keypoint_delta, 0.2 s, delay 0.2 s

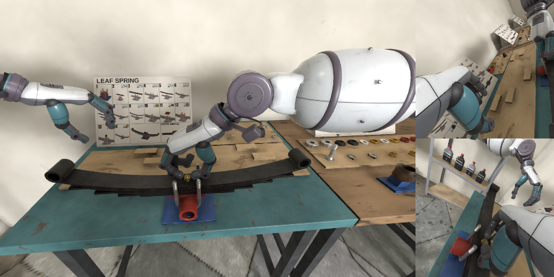R -52 298 304, -7 100 0, -100 -7 7, 6, tips 24 39 133, 27 77 135, 9 54 90. L -335 227 427, 19 97 18, -69 26 -68, 57, tips 21 -19 153, 30 -97 155, 6 -96 155. Base. Head -4 31. Camera 396, 0 52 86, 100 0 0

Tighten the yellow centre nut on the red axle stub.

R498501503504499502497499483t501500500i500499500m499500503 L500500500503499503497502497t500500500i500500500m500500500 B500500500
